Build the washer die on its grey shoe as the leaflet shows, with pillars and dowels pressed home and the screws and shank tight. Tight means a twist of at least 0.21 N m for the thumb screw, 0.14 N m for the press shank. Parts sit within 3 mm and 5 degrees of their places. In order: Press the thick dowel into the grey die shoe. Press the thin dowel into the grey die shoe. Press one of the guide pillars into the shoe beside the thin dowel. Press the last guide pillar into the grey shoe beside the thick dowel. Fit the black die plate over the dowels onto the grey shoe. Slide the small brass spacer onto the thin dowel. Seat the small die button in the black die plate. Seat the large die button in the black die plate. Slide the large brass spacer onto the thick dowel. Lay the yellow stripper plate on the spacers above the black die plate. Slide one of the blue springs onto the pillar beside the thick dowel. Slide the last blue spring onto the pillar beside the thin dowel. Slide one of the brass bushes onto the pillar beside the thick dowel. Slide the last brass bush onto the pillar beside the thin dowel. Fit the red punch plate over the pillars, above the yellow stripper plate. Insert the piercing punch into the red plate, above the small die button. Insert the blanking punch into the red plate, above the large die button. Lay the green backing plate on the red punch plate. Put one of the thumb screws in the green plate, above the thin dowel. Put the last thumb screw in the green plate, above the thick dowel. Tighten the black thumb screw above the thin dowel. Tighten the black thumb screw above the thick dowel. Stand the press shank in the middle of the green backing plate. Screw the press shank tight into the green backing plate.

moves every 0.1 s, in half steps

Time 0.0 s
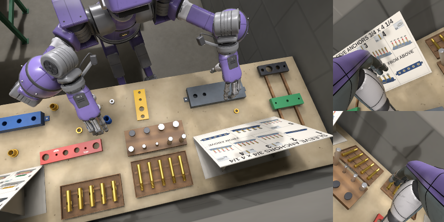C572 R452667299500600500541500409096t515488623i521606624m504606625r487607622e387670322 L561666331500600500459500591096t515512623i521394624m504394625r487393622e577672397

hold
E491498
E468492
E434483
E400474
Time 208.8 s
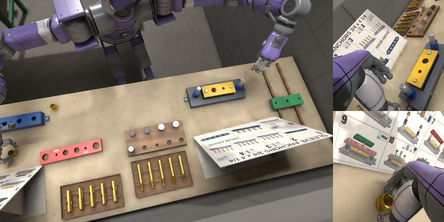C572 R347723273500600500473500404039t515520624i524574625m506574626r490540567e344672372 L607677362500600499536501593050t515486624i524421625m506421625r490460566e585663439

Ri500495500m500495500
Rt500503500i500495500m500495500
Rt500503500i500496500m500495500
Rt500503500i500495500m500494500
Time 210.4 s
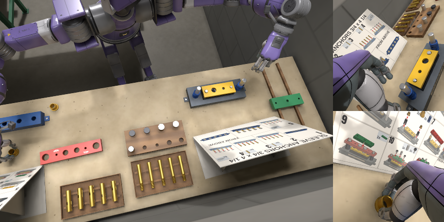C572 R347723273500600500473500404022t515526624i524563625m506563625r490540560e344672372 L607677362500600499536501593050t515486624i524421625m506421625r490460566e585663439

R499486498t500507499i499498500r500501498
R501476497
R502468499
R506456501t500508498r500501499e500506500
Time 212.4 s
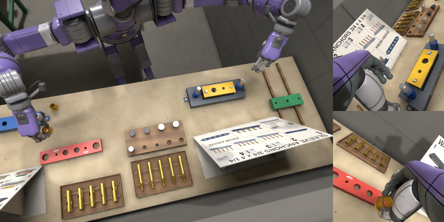C572 R399690291499600500516500401021t515527625i523563625m507563626r490543556e346671367 L607677362500600500536500593050t515486624i524421625m506421625r490460566e585662439

R590490529502478499500
R590490529502480499500
R593490530501480497500
R592492531499480498500
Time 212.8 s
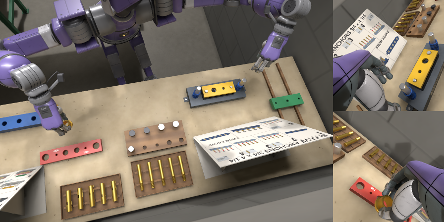C572 R417688297500600500530500404021t515527625i523563625m507563626r490543556e350668359 L607677362500600500536500593050t515486624i524421625m506421625r490460566e585662439

R590494532500482500500
R590494532502484499500e532478450
R592496531502484499500e539472448
R590496529500484500500e542472446
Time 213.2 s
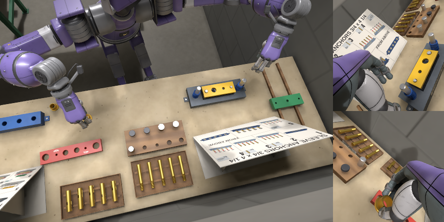C572 R436688304499600500541500409021t515527625i523563625m507563626r490543556e356664348 L607677362500600500536500593050t515486624i524421625m506421625r490460566e585662439

R590500532500486500500e548476445
R590500532500486500500
R590498532500486500500
R590496532501486497500
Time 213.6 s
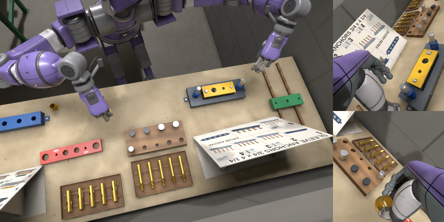C572 R455687310499600500550500413021t515527625i523563625m507563626r490543556e368659336 L607677362500600500536500593050t515486624i524421625m506421625r490460566e585662439

R590498532501488497500
R587498531500488500500
R587496531500486500500e578472459
R586496529500486500500e575474466
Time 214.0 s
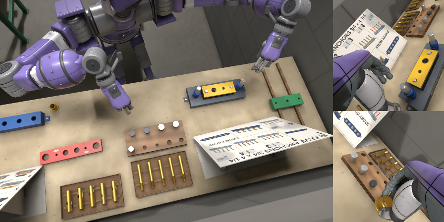C572 R471687316499600500557501418021t515527625i523563625m507563626r490543556e383654326 L607677362500600500536500593050t515486624i524421625m506421625r490460566e585662439

R584496530499486498500e578476471
R587496531499486498500
R590494532501486497500
R592496531502488499500
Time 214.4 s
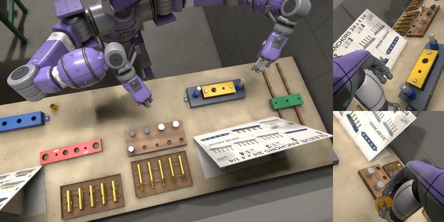C572 R491686323500600500565500424021t515527625i523563625m507563626r490543556e401650321 L607677362500600500536500593050t515486624i524421625m506421625r490460566e585662439

R590498529500488500500
R590498529500488500500
R592498531499490498500e590484501
R589498530499492498500
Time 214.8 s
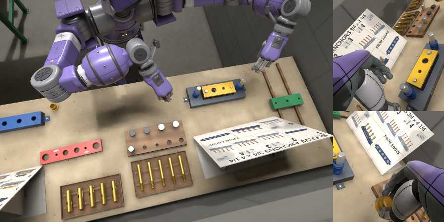C572 R510686329499600500571501429021t515527625i523563625m507563626r490543556e420647319 L607677362500600500536500593050t515486624i524421625m506421625r490460566e585662439

R588500528t501510497i500497499m499494498
R591500526
R591502526
R590502529499498498500
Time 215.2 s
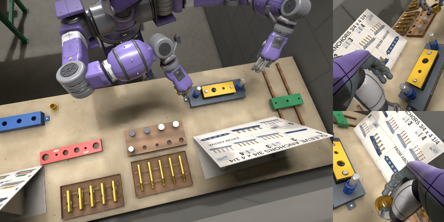C572 R529686335499600500572501430021t516527624i524563625m506563626r490543556e439645322 L607677362500600500536500593050t515486624i524421625m506421625r490460566e585662439

R589500527
R586500525
R574500521
R557504517
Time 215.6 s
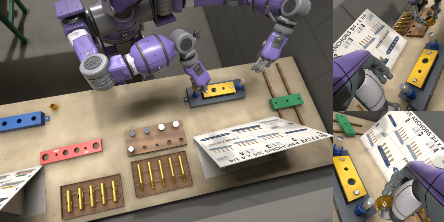C572 R545686340499600500572500431020t516528624i524563625m506563626r490543556e456645329 L607677362500600500536500593050t515486624i524421625m506421625r490460566e585662439

R537508510
R518514506
R507518503
R503520501
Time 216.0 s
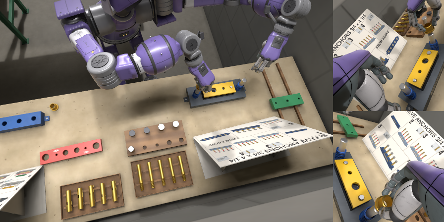C572 R549689341500600499572500431020t516528624i524563625m506563626r490543556e460647331 L607677362500600500536500593050t515486624i524421625m506421625r490460566e585662439

R500520500t499509498
R497516499
R497508499
R500502500
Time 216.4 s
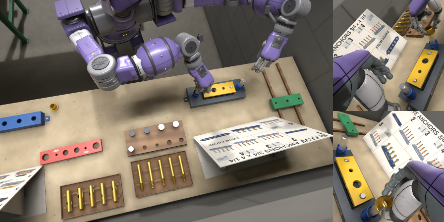C572 R549692341500600499572500431021t515527624i524563625m506563626r490543556e460648331 L607677362500600500536500593050t515486624i524421625m506421625r490460566e585662439

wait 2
R500500500
R500502500498500501500
R501502502497500502500
R501502502496500500500
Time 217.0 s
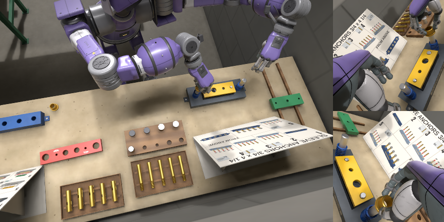C572 R549692341499600498572499431021t515527624i524563625m506563626r490543556e461648331 L607677362500600500536500593050t515486624i524421625m506421625r490460566e585662439

R501502502496500500500
R500502500496500500500
R500502500497500502500
R498502501497500502500
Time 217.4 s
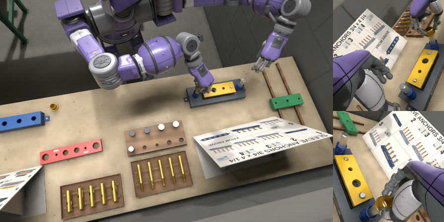C572 R549693341499600495572498431021t515527624i524563625m506563626r490543556e461648331 L607677362500600500536500593050t515486624i524421625m506421625r490460566e585662439

R499502503496500500500
R501502502496500500500
hold
R500500500
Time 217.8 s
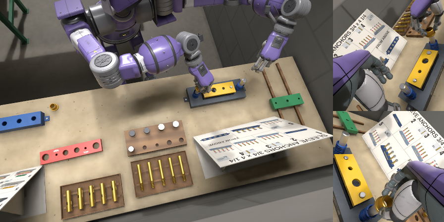C572 R549693341498600493572497431021t515527624i524563625m506563626r490543556e462647332 L607677362500600500536500593050t515486624i524421625m506421625r490460566e585662439

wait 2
R500500500
R500504500
R498506501
R498508501
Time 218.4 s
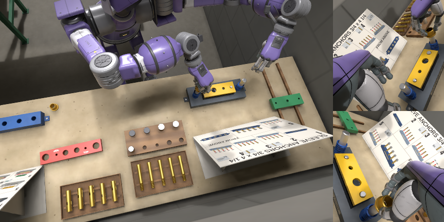C572 R549694342498600493572497431021t515527624i524563625m506564626r490543556e462648332 L607677362500600500536500593050t515486624i524421625m506421625r490460566e585662439

R500510500
R501510502
R501510502
R500510500
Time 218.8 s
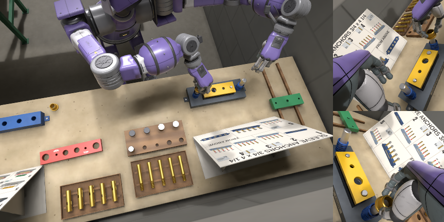C572 R549696342498600493572497431021t515527624i524563625m506564626r490543556e462649332 L607677362500600500536500593050t515486624i524421625m506421625r490460566e585662439

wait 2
R500500500
hold
Rm500493497
R500506500
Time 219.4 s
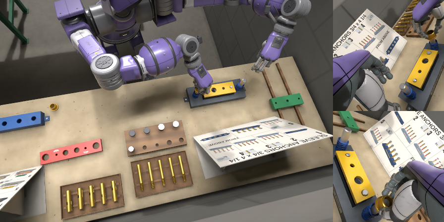C572 R549697342498600493572497431021t515527624i524563625m506563626r490543556e462649332 L607677362500600500536500593050t515486624i524421625m506421625r490460566e585662439

R500514500
R500518500
R500520500
R498518501
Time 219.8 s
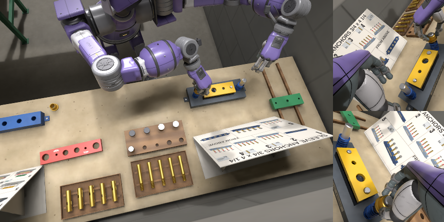C572 R549701342498600493572497431021t515527624i524562625m506563626r490543556e462651331 L607677362500600500536500593050t515486624i524421625m506421625r490460566e585662439

R498518501
R500518500
R501518502
hold
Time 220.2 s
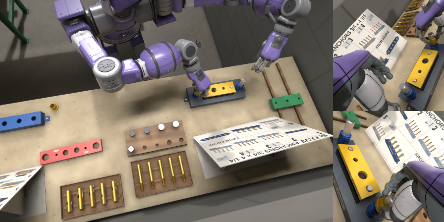C572 R549704342498600493572496431020t515527624i524562625m506563626r490543556e462652331 L607677362500600500536500593050t515486624i524421625m506421625r490460566e585662439

R498506501
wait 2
R500504500t500504499i500499500m500496499
R500500500t500499500i499500500m500499500
Ri500501500m500501500
Rt500499500i500502500m500502500
R500500500t500498500i500502500m500502500
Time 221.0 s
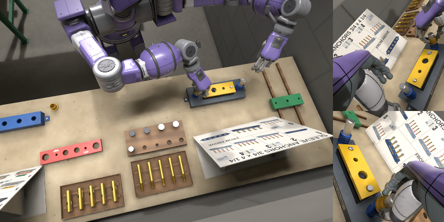C572 R549704342498600493572497431024t515525624i524564625m506565626r490543556e462652331 L607677362500600500536500593050t515486624i524421625m506421625r490460566e585662439

Rt500497500i500503500m500503500
Rt500492500i500510500m500510499r500498504
Rt500494500r500499505
Ri500507500r500499505
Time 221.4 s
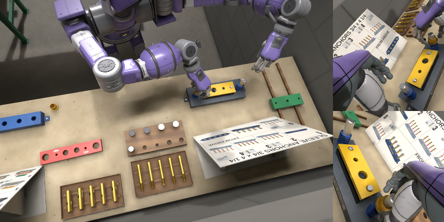C572 R549704342498600493572497431040t515519624i524574625m506575625r490542560e462652331 L607677362500600500536500593050t515486624i524421625m506421625r490460566e585662439

Rr500499505
Rr500499505
Rr500499504
hold
hold
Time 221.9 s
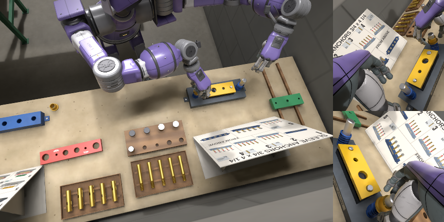C572 R549704342498600493572497431042t515518624i524575625m506576625r490540566e462652331 L607677362500600500536500593050t515486624i524421625m506421625r490460566e585662439

R500486500500502500500i500501500
R498468501502506499500t500498500i500502500m500502500
R498448501506508499500
R500436500506510499500t500497500i500503500m500503500
